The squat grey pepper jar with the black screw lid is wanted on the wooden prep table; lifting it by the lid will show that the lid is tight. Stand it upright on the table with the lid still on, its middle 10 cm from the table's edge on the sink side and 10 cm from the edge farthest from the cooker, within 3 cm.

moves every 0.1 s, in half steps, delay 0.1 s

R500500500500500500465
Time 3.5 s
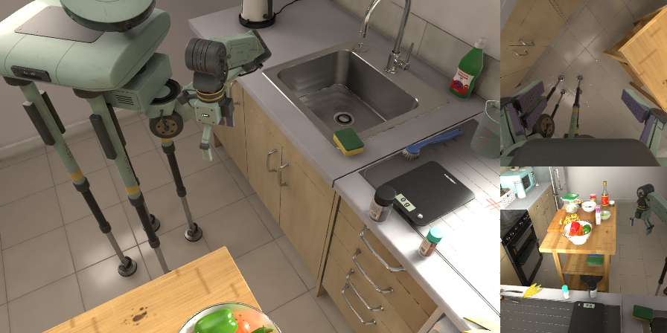C548 R476675425500600500471500404120e498658501

R511502499
R530504495499500498500
R556508491499500496500e503506505
R578512486498500493500e504508507
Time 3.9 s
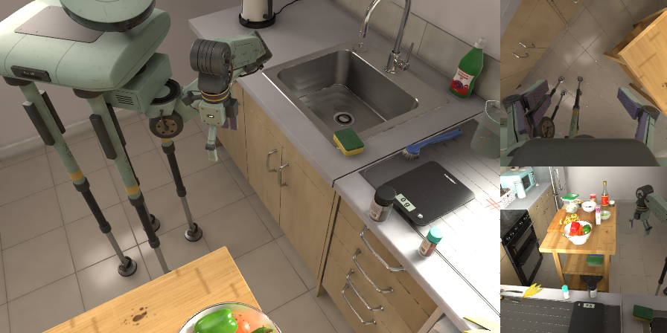C548 R480676425501600499471500404106e498659501

R595516484497500489500e510514502
R603516484497500489500e513518499
R603516484497500489500
R603516483497500489500
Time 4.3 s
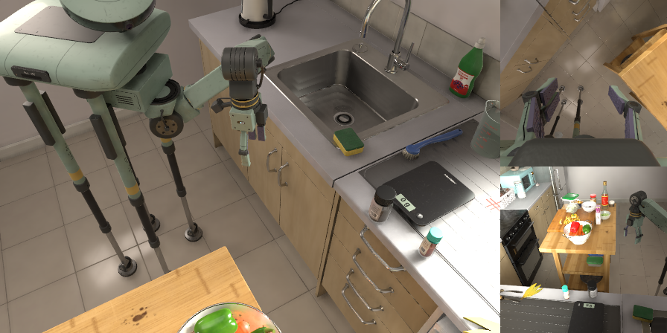C548 R500679421507600498471500404085e500662502

R605516483497500487500
R605516483495500486500
R603516483495500486500
R608518482495500486500
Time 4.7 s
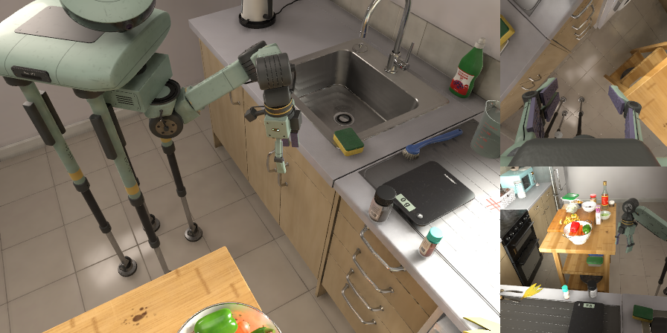C548 R522683418515599495471500404085e503665500

R605518483497500487500
R605516483497500487500
R603516483495500486500
R604518481495500486500
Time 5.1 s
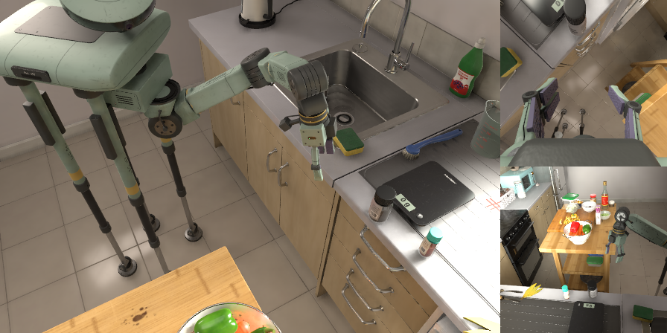C548 R544686414522597494471500404085e505668495

R606520481495500486500
R605522483495500486500
R601522484495500486500
R595522483497500489500
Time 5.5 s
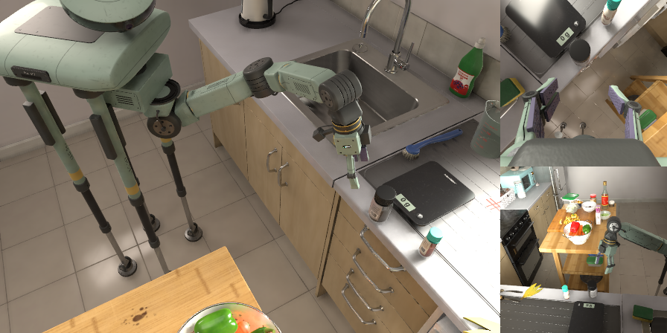C548 R567691411530595491471500404085e506671487

R578518484497498489500
R556512489
R534506494
hold
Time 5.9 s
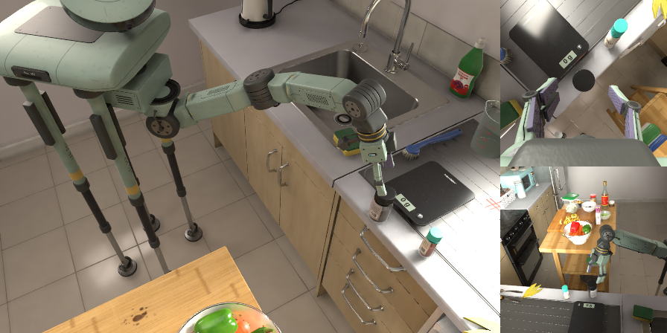C548 R582694409535593490472500404085e506674477

hold
R500500500
hold
R505512497
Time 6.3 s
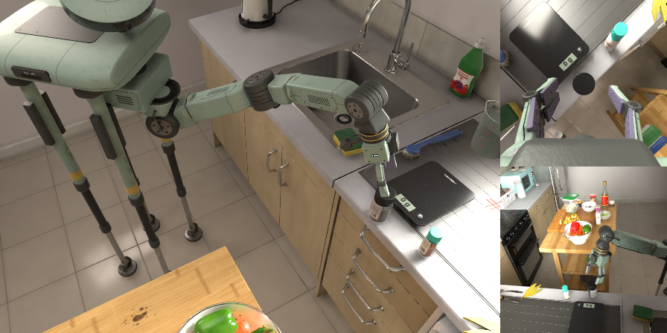C548 R582694408535593489472500404085e506675476

R511530497
R514548495
R511556499501500502460
R504552499501502502460
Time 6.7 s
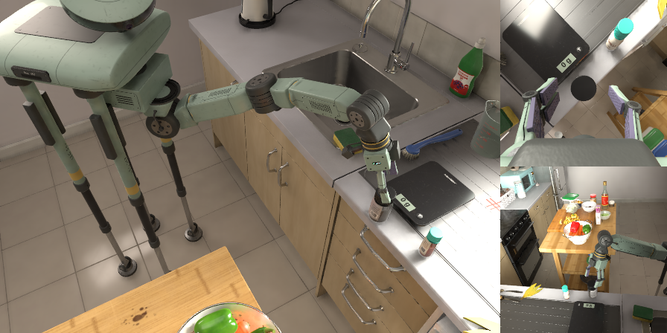C548 R584702407535593490472500404085e507678477

R500540498500500502460
R500526500500500500460
R500510500500500500460
R500502500500500500460
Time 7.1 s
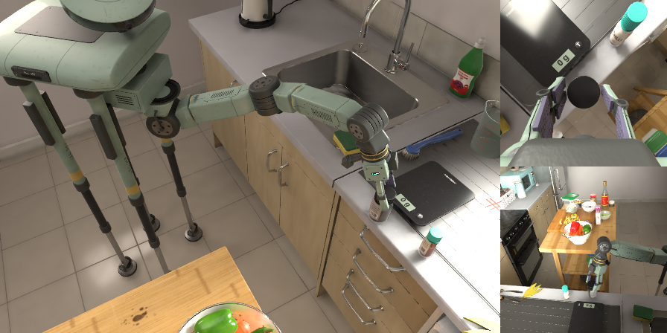C548 R585709407535593490471500404057e509682479

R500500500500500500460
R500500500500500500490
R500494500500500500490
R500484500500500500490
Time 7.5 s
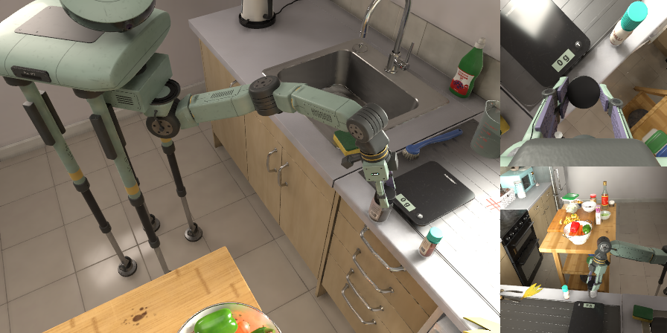C548 R585709407534593490471500404050e509682479

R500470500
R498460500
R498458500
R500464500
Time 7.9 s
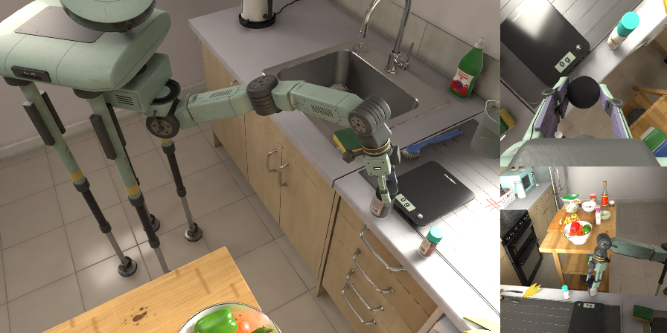C548 R585703407534593490471500404051e508679477

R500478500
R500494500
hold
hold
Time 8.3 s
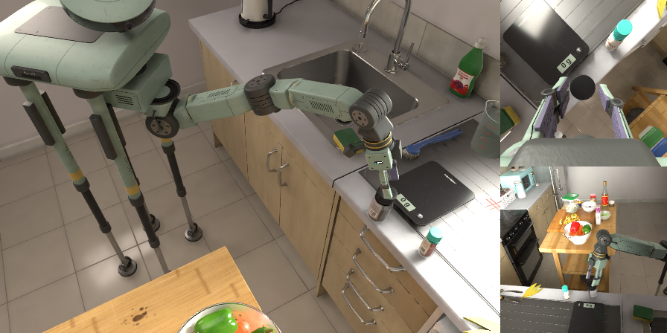C548 R585699407534593490471500404052e506677474

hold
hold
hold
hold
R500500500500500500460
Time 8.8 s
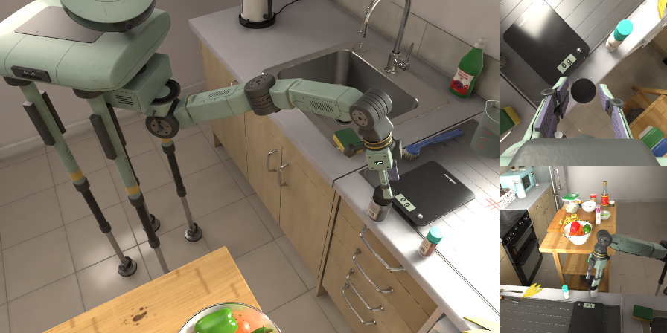C548 R585699407534593490471500404050e506677474

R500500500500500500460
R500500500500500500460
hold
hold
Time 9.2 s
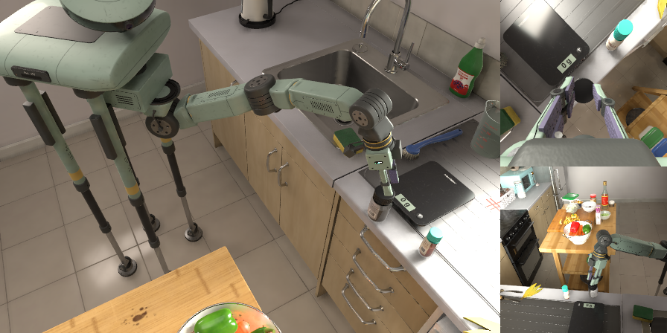C548 R585699407534593490471500404028e506677474

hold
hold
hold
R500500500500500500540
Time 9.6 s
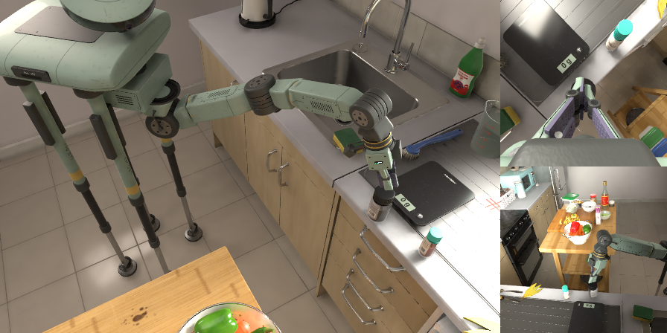C548 R585699407534593490471500404000e506677474

R500500500500500500540
R500500500500500500540
R500500500500500500540
R500500500500500500540
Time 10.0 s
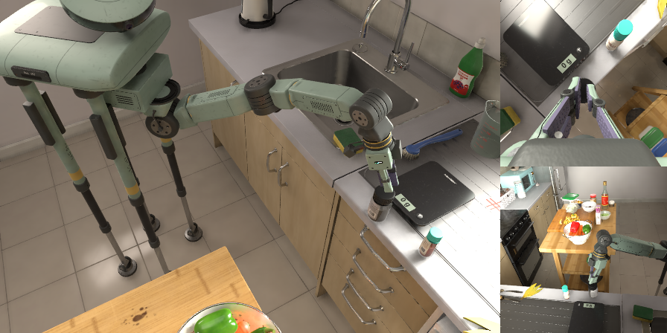C548 R585699407534593490471500404014e506677474

R500500500500500500540
R500500500500500500540
R500500500500500500540
R500500500500500500535
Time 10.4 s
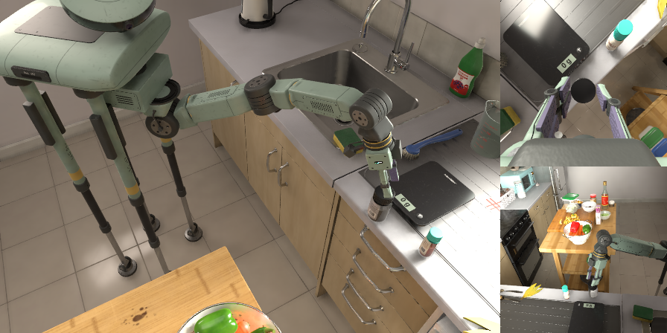C548 R585699407534593490471500404050e506677474

hold
hold
hold
hold
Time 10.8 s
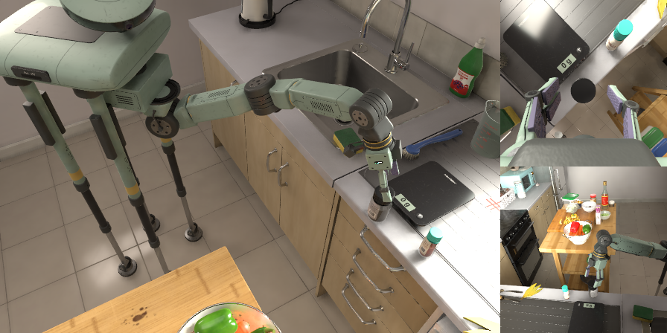C548 R585699407534593490471500404085e506677474

hold
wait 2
R498514501500500502500
R496528501
R498538501500500502500
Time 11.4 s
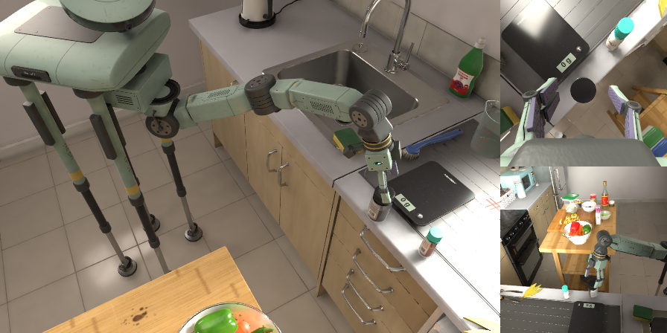C548 R584701408534594490471500404085e507677475

R498536500501500502460
R500532500501500502460
R500526500500500502460
R500514502500500500460
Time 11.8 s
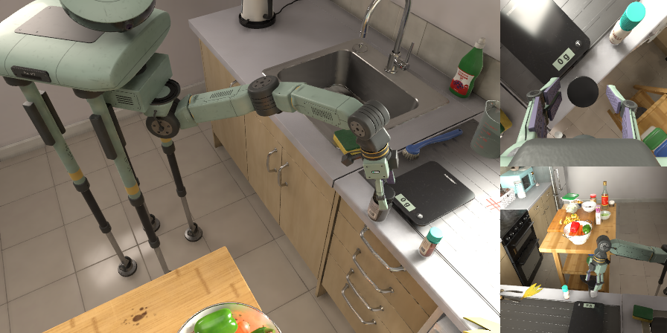C548 R584708407533594490471500404074e509681478

R500504502500500500460
R500500500500500500460
R500500500500500500460
R500500500500500500490
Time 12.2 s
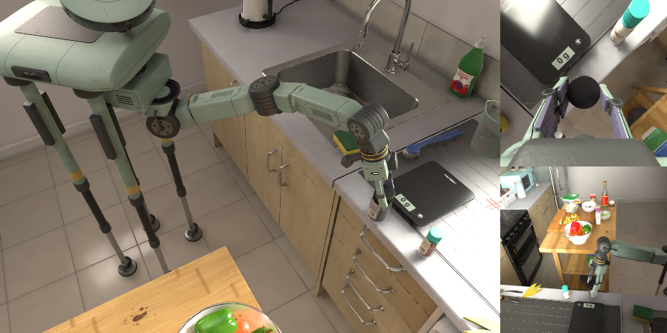C548 R584710408533594490471500404050e509682479

R500500500500500500490
R500500500500500500490
hold
hold
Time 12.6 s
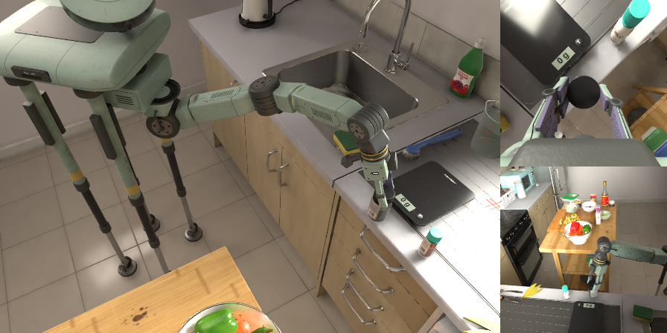C548 R584710408533594490471500404049e509682479

R500490498
R500480498
R500466500
R498458501
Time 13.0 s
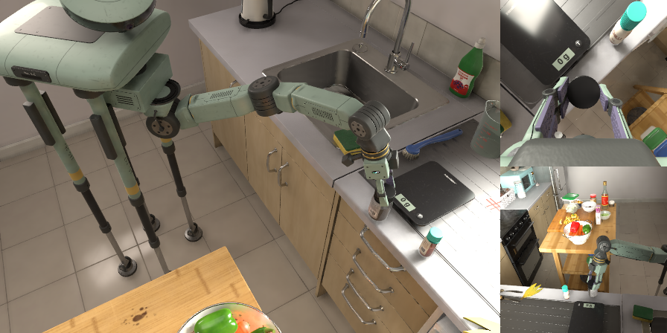C548 R584707407532594490471500404049e509681478

R498460500
R500468500
R500482500
hold
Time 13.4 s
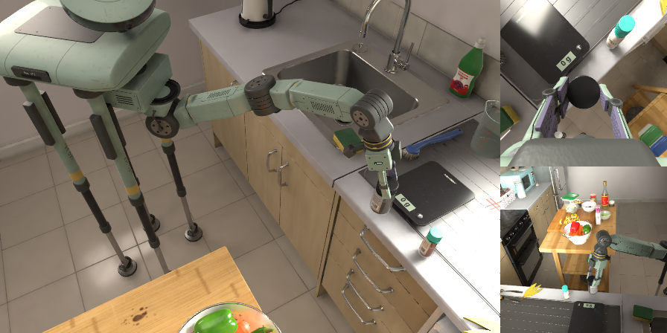C548 R584700408533594490471500404049e506677474

R500498500
hold
R496498499
R482498491
R459498482
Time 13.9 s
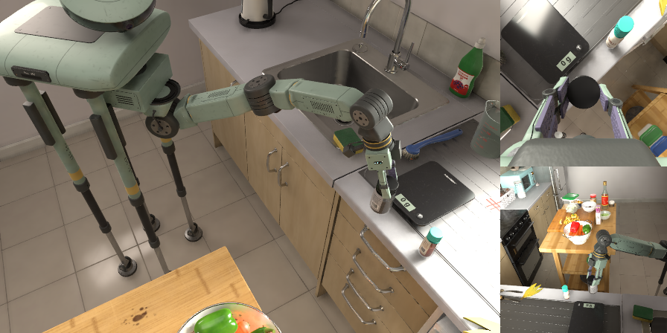C548 R584700407533594490471500404049e506677474

R434496469
R413496460
R402498455
R398500454e501498504
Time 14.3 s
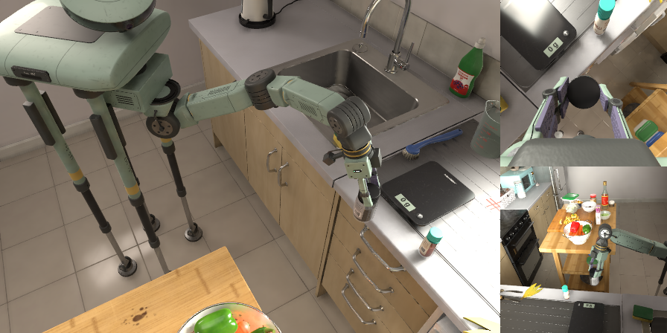C548 R568699400533594490471500404049e507676479

R397498451
R397498451
R397498451
R399498452
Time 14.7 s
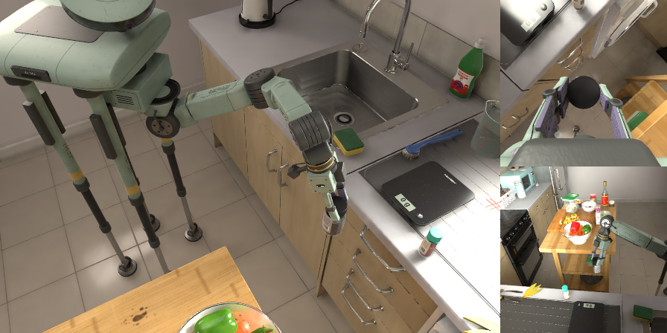C548 R546700390533594490471500404049e506674478

R397498451
R397498451
R397498451
R399498452
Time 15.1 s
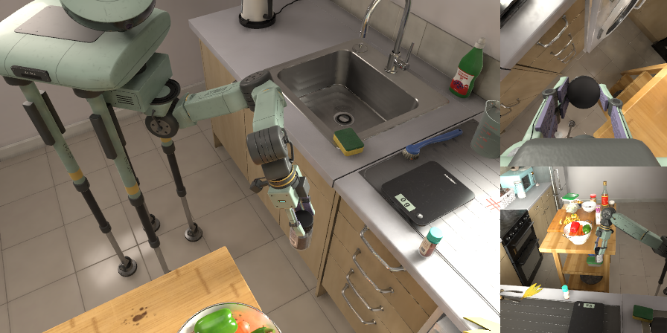C548 R524699379533594490471500404049e504672472

R397500451
R397498451
R397500451
R399502452
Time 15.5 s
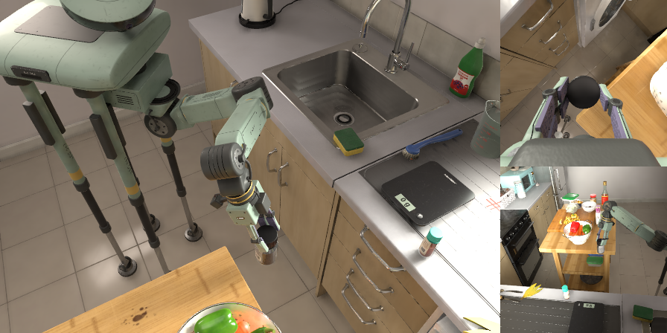C548 R502699369533594490471500404049e498669461

R399506452
R401508452
R402512455
R409516459
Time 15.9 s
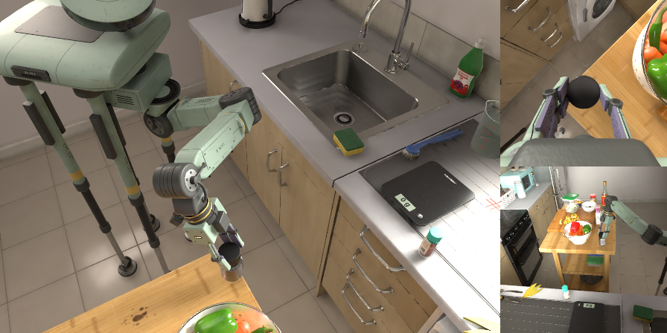C548 R481701359533594491472501404049e490668448

R432516468
R452514478
R476508490
hold
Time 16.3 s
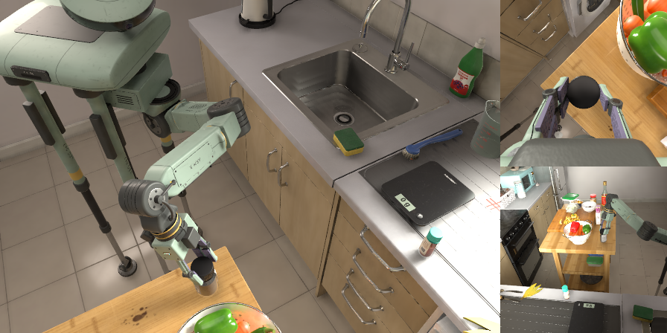C548 R467705353533594491471500404049e483669439

R500498500
hold
R500500500
R500512500
R498524500
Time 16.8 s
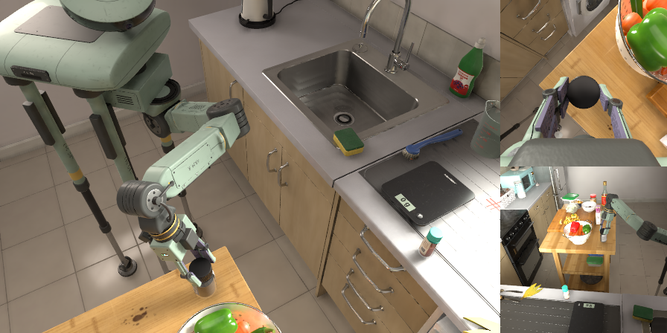C548 R467705352533594490471500404049e483669438

R498526500
R500520500
R500514502
R500512502
